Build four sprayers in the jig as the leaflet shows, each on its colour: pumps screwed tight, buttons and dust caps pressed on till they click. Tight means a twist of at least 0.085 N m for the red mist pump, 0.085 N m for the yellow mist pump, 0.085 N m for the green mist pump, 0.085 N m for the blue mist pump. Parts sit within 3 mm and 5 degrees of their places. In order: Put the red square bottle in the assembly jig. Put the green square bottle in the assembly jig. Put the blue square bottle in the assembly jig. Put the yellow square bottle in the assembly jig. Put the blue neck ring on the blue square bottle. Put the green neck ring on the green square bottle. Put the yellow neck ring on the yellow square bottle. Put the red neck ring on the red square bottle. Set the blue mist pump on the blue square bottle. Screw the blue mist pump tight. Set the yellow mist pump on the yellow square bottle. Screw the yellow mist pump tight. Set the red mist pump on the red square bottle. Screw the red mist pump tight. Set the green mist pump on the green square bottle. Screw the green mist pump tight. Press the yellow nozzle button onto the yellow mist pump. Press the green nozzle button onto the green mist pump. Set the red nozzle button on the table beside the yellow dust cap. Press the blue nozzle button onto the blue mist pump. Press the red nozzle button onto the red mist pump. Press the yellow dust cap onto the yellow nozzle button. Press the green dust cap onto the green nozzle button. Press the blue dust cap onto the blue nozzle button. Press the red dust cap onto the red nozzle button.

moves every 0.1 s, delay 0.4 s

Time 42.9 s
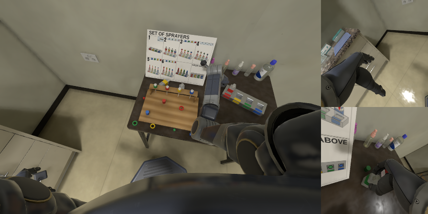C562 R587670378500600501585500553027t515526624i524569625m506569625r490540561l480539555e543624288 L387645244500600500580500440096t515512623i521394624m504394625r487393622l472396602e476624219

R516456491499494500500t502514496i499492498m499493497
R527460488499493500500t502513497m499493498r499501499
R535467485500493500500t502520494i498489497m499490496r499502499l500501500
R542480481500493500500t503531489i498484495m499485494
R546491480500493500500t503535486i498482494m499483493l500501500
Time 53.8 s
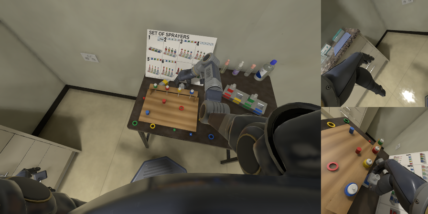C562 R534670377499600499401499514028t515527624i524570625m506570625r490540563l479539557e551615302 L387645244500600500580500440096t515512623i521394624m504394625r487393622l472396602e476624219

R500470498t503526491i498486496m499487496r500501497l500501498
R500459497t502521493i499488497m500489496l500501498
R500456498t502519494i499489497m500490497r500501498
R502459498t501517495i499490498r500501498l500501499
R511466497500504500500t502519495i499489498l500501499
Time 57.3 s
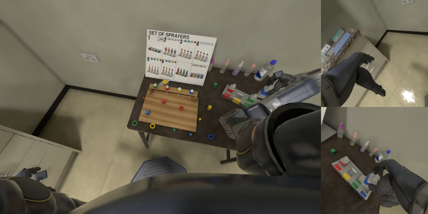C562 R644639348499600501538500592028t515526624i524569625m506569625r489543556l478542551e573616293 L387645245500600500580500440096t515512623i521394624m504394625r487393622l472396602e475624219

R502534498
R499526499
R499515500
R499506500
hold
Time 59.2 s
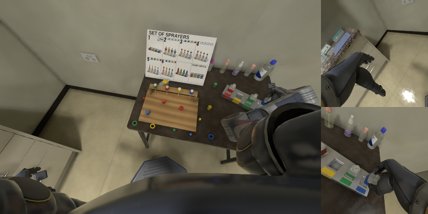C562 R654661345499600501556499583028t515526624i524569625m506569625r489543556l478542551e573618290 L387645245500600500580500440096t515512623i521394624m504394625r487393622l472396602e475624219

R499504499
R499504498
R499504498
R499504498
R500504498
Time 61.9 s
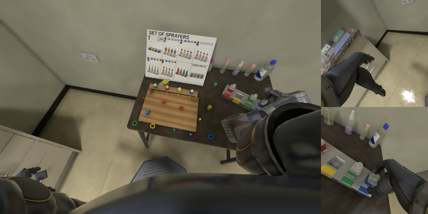C562 R654667345498600503556499583047t515516624i524578625m506578625r490541561l478539555e573618289 L387645245500600500580500440096t515512623i521394624m504394625r487393622l472396602e475624219

R500479499
R499470499r500499501
R491468501500498500500t500498500i500502500m500502500
R478472505501496500500
R465480510501492500500
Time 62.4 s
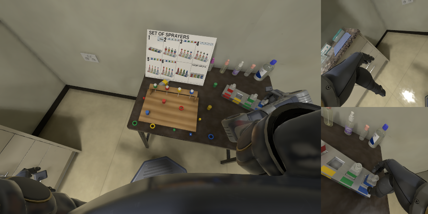C562 R655664345498600503556499583048t515515624i524578625m506578625r490541565l479539559e573618290 L387645245500600500580500440096t515512623i521394624m504394625r487393622l472396602e475624219

R455488513500489499500
R449494513500487499500
R447497514501486499500
R447499515501486499500
R447502516501487499500
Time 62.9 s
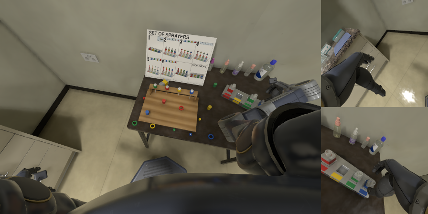C562 R643650349499600504549497587051t515514624i524580625m506580625r490540566l479539559e566621289 L387645245500600500580500440096t515512623i521394624m504394625r487393622l472396602e475624219

R447503516501487499500
R448502515501486498500
R448501516501486498500
R448501516500487499500
R448501516500487499500
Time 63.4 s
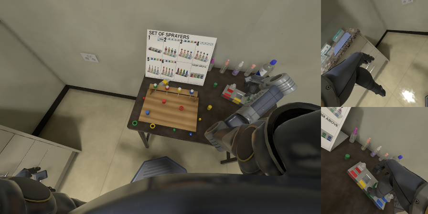C562 R614650358501600505525495597051t515514624i524580625m506580625r490540566l479539559e555627280 L387645245500600500580500440096t515512623i521394624m504394625r487393622l472396602e475624219

R448500516501487498500
R448499515501487498500
R448499514500486499500
R449499514500486499500
R449500514500487498500
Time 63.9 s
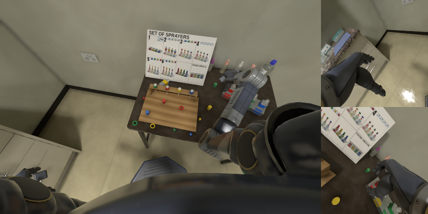C562 R585651367504600506498494600051t515514624i524580625m506580625r490540566l479539559e550628275 L387645245500600500580500440096t515512623i521394624m504394625r487393622l472396602e475624219

R448501513500487498500
R447501514500487498500
R447501515500487498500e490495513
R448503515500487498500
R449505516500487498500
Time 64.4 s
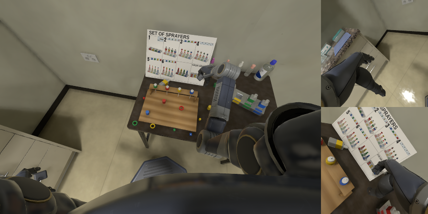C562 R556651375506600507473495596051t515514624i524580625m506580625r490540566l479539559e547628277 L387645245500600500580500440096t515512623i521394624m504394625r487393622l472396602e475624219

R449506516500486498500
R450510516500486498500
R453515515500487498500
R461520513501489499500
R473525509501491499500
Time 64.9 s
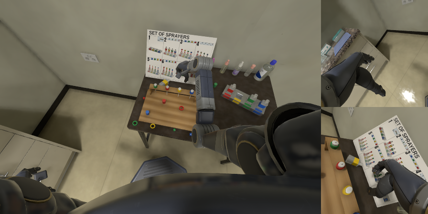C562 R527654384509599508449497586051t515514624i524580625m506580625r490540566l479539559e542624286 L387645245500600500580500440096t515512623i521394624m504394625r487393622l472396602e476624219

R487525505500495499500
R497518502500498500500
R501510501
hold
hold
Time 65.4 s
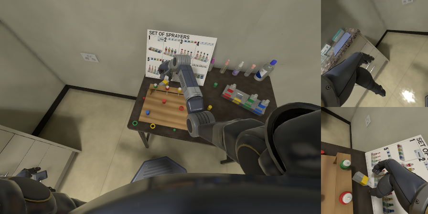C562 R506665391511599509432500573051t515514624i524580625m506580625r490540566l479539559e538619295 L387645244500600500580500440096t515512623i521394624m504394625r487393622l472396602e476624219

hold
hold
hold
hold
hold
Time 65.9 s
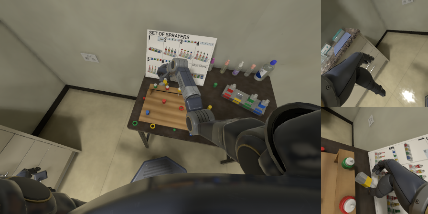C562 R506669392510599510431500573051t515514624i524580625m506580625r490540566l479539559e538619295 L387645244500600500580500440096t515512623i521394624m504394625r487393622l472396602e476624219

R501500500
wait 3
R500504498
R500509498
R500514499
R501516501
R502516501
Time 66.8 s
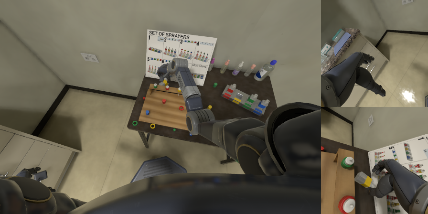C562 R506670392510599510431500573051t515514624i524580625m506580625r490540566l479539559e538619295 L387645244500600500580500440096t515512623i521394624m504394625r487393622l472396602e476624219

R502514500
R502511499
R502507499t500505500i500496500m500496500
R501502500501499500500t500512500i500488500m500488500
Rt500512500i500488500
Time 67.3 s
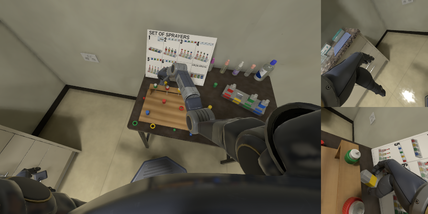C562 R506678393510599509431500573051t515514624i524580625m506580625r490540566l479539559e538618296 L387645244500600500580500440096t515512623i521394624m504394625r487393622l472396602e476624219

Rt500503500i500498500m500499500
R500500499t501516496i499493498m500493497r500500498l500501499
Rt503532489i498485496m500486494r500500497l500500498
Rt505542481i497478493m499479491l501500497
Rt505539482m499480492r500500497l501501497
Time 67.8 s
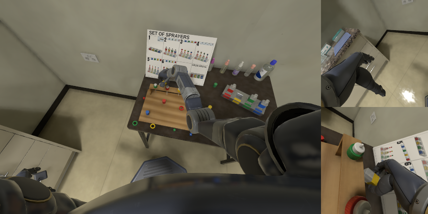C562 R507680393510599510431500572032t515523624i524570626m506570625r490540566l479539559e538618296 L387645244500600500580500440096t515512623i521394624m504394625r487393622l472396602e476624219

Rt505539482i498478493m499479492r500500497l501501497
R500498499
R500493499r500500497l500500498
R499487498t504535485i497480494m500481493l500500498
R498477496t503530488i497484495m500484494r500501497l500500498
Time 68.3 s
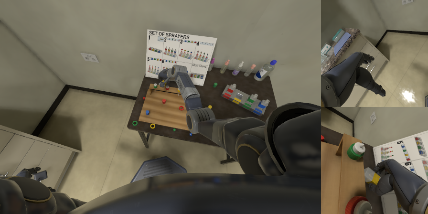C562 R507680393510599510431500572027t515527623i523570625m506570624r490540562l479540556e538618296 L387645244500600500580500440096t515512623i521394624m504394625r487393622l472396602e476624219

R497466495t503526491i498486496m499486495l500501498
R497456494499502500500t502523493i499488497m499488496r500501498
R499452491499506501500t502521493m499489496
R508453487500510501500t502520494i499489497r499501499l500501499
R518457482499513501500m500490497
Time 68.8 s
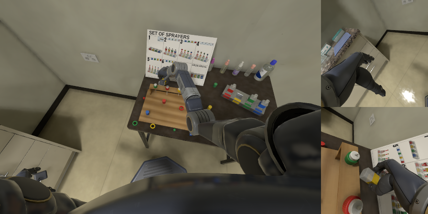C562 R506670392510599511431499572028t515527624i524570625m507570625r490541558l479540552e538619294 L387645244500600500580500440096t515512623i521394624m504394625r487393622l472396602e476624219

R527464479499515501500t503526491i498486496m499487495r499501499
R534473476499515501500t503531489i498484496m499485495r500502499
R540480474499515501500t504533487i498483495m499484494
R544485473499515500500t504536485i498481494m500482493
R545491473499515500500t504535486
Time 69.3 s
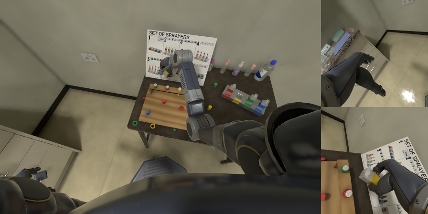C562 R512646384510599508446498584028t515526624i524569625m506569625r490542556l478542551e539623289 L387645244500600500580500440096t515512623i521394624m504394625r487393622l472396602e476624219

R546496473499515500500t504534487i497482495
R547499471498514500500t504532488i497483495m499483494
R546501471499514500500t503530489i498485496m499485495
R545503473499515500500t503527491i498487496m499487495
R545505475499515500500t503524493i498488497m499488496
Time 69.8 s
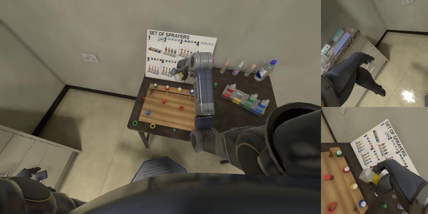C562 R535639370510599505472498596028t515526624i524569625m507569625r490543556l478542551e544628277 L387645245500600500580500440096t515512623i521394624m504394625r487393622l472396602e476624219

R544508475499515499500t502522493i498489497m499489496
R543510475499515499500t502520494i499490498m499490497
R543511475500514499500
R542514474500514499500t502524493i499488497m499488496
R541519475500514499500t503526491i498486496m499487495
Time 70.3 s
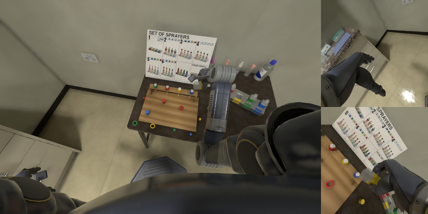C562 R560642355511599500500500600028t515525624i523569625m507569625r490543556l478542551e547631264 L387645245500600500580500440096t515512623i521394624m504394625r487393622l472396602e476624219

R539523476500515499500
R537528477499515499500m500487495
R534532480499514499500t503528491i499486496m500486495
R527538484500514499500t503529490i499485496
R520541489500514498500
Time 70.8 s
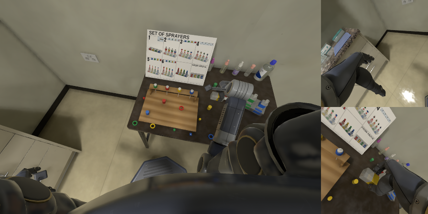C562 R584651342512599497528500596028t515526624i523569625m506569625r490543556l478542551e547631252 L387645245500600500580500440096t515512623i521394624m504394625r487393622l472396602e475624219

R513538493500511498500t502528490i498486496
R506532497500507499500t502526491m500487495
R502522499t502525492i498487497
R500513499m500488496
R499506498
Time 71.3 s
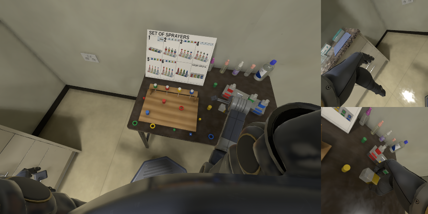C562 R597672334512599493551500586028t515526624i524569625m506569625r490543556l478542551e546631245 L387645245500600500580500440096t515512623i521394624m504394625r487393622l472396602e475624219

Rm499488496
Rt502523493i499488497
R500499500m499489496
Rt502522494i499489497
hold
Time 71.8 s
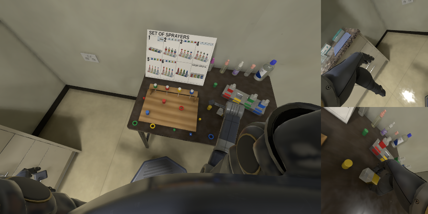C562 R598679334512599492553500585028t515526624i523569626m506569625r490543556l478542551e546630244 L387645245500600500580500440096t515512623i521394624m504394625r487393622l472396602e475624219

R500501499
R500503499t501521493
R500504499t501521494m500490497
R500505499
R500505499t502525492i499488497m500488496
R500499499t503526492
R500499499
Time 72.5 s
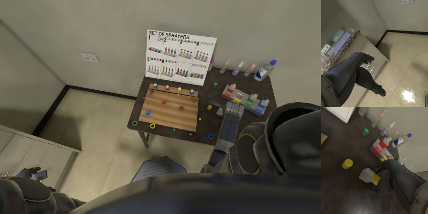C562 R598680334512599492553500585029t515525624i524569626m506569625r490543556l478542551e546630244 L387645245500600500580500440096t515512623i521394624m504394625r487393622l472396602e476624219

hold
hold
hold
hold
Rt502519495i499491498m499491497
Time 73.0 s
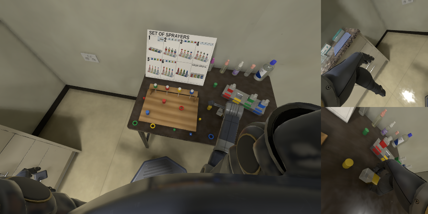C562 R598680334512599492553500585028t515525624i524569625m506569625r490543556l478542551e546630244 L387645245500600500580500440096t515512623i521394624m504394625r487393622l472396602e475624219

R499500499t500505499i500497499m500497499
Rt500499500i500501500m500501500
Rt500498500i500502500m500502500
Rt500497500i500504500m500504500
Rt500496500i500505500m500504500
Rt500490500i500510500m500510500r500500503l500499501
Rm500508500r500498506l501498505
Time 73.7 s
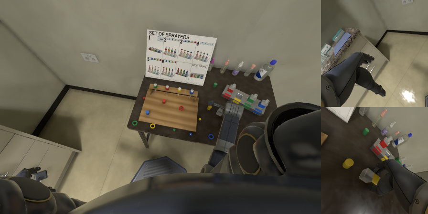C562 R598680334512599492553500585032t514523624i524570626m506570625r490543556l478542551e546630244 L387645245500600500580500440096t515512623i521394624m504394625r487393622l472396602e476624219

Ri499505500m500505500r500496506l500498504
Rt501498500r500498505
Rr500500503l501498503
Rr500501503l501499503
Rr500500502
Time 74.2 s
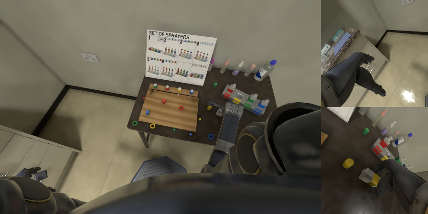C562 R598680333512599492553500585052t514513624i524580626m506580625r490541561l479540555e546630244 L387645245500600500580500440096t515512623i521394624m504394625r487393622l472396602e475624219

Rr500500502
R500499499501500500500r500499501l500500501
R501499499502500502500
R502499499503500505500l500500501
R503499498505500508500l500501501
R503498497507500512500
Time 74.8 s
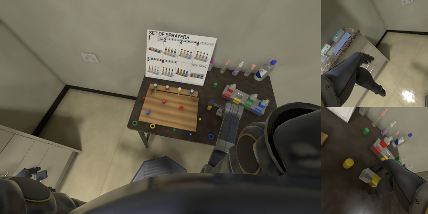C562 R598680333512599493553500585052t515513624i523580626m506580625r490541565l479538558e546630244 L387645245500600500580500440096t515512623i521394624m504394625r487393622l472396602e475624219

R504498497508500514500
R503498498509499515500
R503499497510499515500
R504499497510500515500
R503500497509500516500
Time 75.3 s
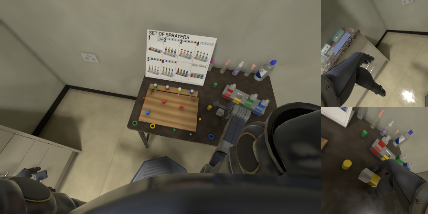C562 R598680333497600502553500585052t515513624i523580626m506580625r490540566l479539559e544630245 L387645245500600500580500440096t515512623i521394624m504394625r487393622l472396602e475624219

R503501498509500516500
R503502498510500515500
R504503498510499515500
R504503497510499515500
R503503497509500515500
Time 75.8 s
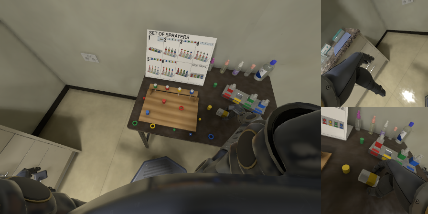C562 R599679333468593519552501585052t515513624i523580626m506580625r490540566l479539559e544631252 L387645245500600500580500440096t515512623i521394624m504394625r487393622l472396602e475624219

R503503497508500513500
R502502498506500510500
R501501499504500506500
R501501499503500504500
hold
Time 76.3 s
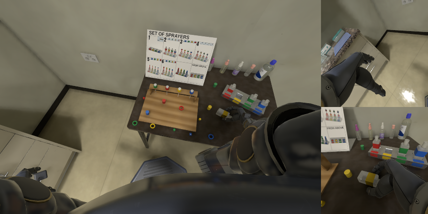C562 R600681332443575534551500586052t515513624i523580626m506580625r490540566l479539559e548631263 L387645245500600500580500440096t515512623i521394624m504394625r487393622l472396602e475624219

hold
hold
hold
hold
R499500499
